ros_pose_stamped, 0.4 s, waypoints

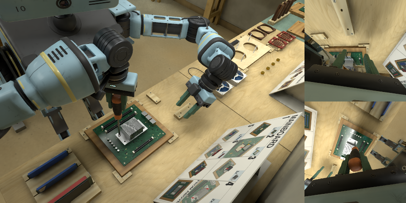R 416 -10 211, -1 2 -100, -77 -64 0, 29. L 501 226 93, -19 -50 -85, 94 -35 0, 53. Base. Camera 779 -249 721, -45 49 -75, 66 74 8
right_pose: {position: {x: 0.4156, y: -0.0102, z: 0.2106}, orientation: {x: -0.905, y: 0.426, z: 0.008, w: 0.006}}
right_gripper: {position: 0.0289}
left_pose: {position: {x: 0.5014, y: 0.2257, z: 0.0935}, orientation: {x: 0.791, y: 0.546, z: -0.228, w: 0.158}}
left_gripper: {position: 0.0525}
base: {forward: 0.0000, left: 0.0000, turn_left: 0.000}

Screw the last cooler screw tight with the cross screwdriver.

right_pose: {position: {x: 0.4159, y: -0.0094, z: 0.2068}, orientation: {x: -0.905, y: 0.426, z: 0.009, w: 0.006}}
right_gripper: {position: 0.0000}
left_pose: {position: {x: 0.5013, y: 0.2257, z: 0.0933}, orientation: {x: 0.791, y: 0.546, z: -0.228, w: 0.158}}
base: {forward: 0.0001, left: 0.0000, turn_left: 0.000}
